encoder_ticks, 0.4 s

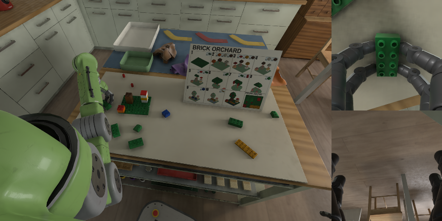R joints 52 -15 42 90 122 136 67, 306 -527 824, 3 -21 -98, 99 12 0, 126, tips 18 -74 147, 18 74 147, -18 74 147, -18 -74 147. L joints 43 11 69 24 48 -132 -8, 454 546 889, 0 1 -100, -97 23 0, 27, tips 19 22 146, 18 -21 146, -18 -21 146, -18 22 146. Torso joints 670. Base. Head 24 52. Camera 101 31 1510, 56 25 -79, 40 -92 0
2640,1878,2529,3075,3441,3600,2812,126,18,-74,147,18,74,147,-18,74,147,-18,-74,147,2537,2174,2835,2327,2594,551,1955,27,19,22,146,18,-21,146,-18,-21,146,-18,22,146,670,0,0,2048,2316,2640

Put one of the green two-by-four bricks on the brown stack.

2640,1878,2529,3075,3441,3600,2812,126,18,-74,147,18,74,147,-18,74,147,-18,-74,147,2536,2173,2859,2316,2607,531,1969,12,19,13,143,18,-7,142,-18,-7,142,-18,8,141,670,0,0,2048,2317,2640
